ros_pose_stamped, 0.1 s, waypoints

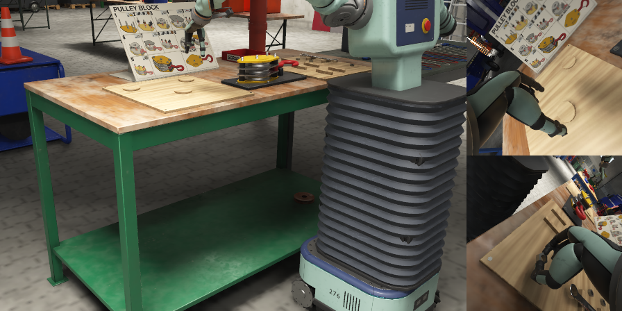R 360 -338 897, 0 0 -100, 0 100 0, 6, tips 15 25 90, 15 51 91, 5 37 56. L 426 493 995, 0 -1 -100, -100 0 0, 48, tips 13 2 105, 12 -81 106, 5 -37 62. Base. Camera -866 1477 1248, 70 -62 -35, -66 -75 1
right_pose: {position: {x: 0.3595, y: -0.3380, z: 0.8965}, orientation: {x: -0.001, y: 1.000, z: -0.001, w: 0.000}}
right_gripper: {position: 0.0059}
right_thumb: {thumb_x: 0.0149, thumb_y: 0.0251, thumb_z: 0.0903}
right_index: {index_x: 0.0151, index_y: 0.0505, index_z: 0.0911}
right_middle: {middle_x: 0.0055, middle_y: 0.0366, middle_z: 0.0555}
left_pose: {position: {x: 0.4255, y: 0.4934, z: 0.9953}, orientation: {x: 0.708, y: -0.706, z: 0.003, w: 0.001}}
left_gripper: {position: 0.0484}
left_thumb: {thumb_x: 0.0126, thumb_y: 0.0024, thumb_z: 0.1047}
left_index: {index_x: 0.0121, index_y: -0.0806, index_z: 0.1056}
left_middle: {middle_x: 0.0053, middle_y: -0.0367, middle_z: 0.0622}
base: {forward: 0.0000, left: 0.0000, turn_left: 0.000}

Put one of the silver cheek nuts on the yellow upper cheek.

right_pose: {position: {x: 0.3657, y: -0.2798, z: 0.9620}, orientation: {x: 0.004, y: 1.000, z: 0.000, w: -0.001}}
right_gripper: {position: 0.0000}
right_thumb: {thumb_x: 0.0156, thumb_y: 0.0310, thumb_z: 0.0881}
right_index: {index_x: 0.0162, index_y: 0.0447, index_z: 0.0882}
right_middle: {middle_x: 0.0055, middle_y: 0.0376, middle_z: 0.0527}
left_pose: {position: {x: 0.4254, y: 0.4942, z: 0.9945}, orientation: {x: 0.708, y: -0.706, z: 0.007, w: 0.008}}
left_gripper: {position: 0.0482}
left_thumb: {thumb_x: 0.0125, thumb_y: 0.0023, thumb_z: 0.1046}
left_index: {index_x: 0.0122, index_y: -0.0807, index_z: 0.1056}
left_middle: {middle_x: 0.0053, middle_y: -0.0367, middle_z: 0.0623}
base: {forward: -0.0001, left: 0.0002, turn_left: 0.000}
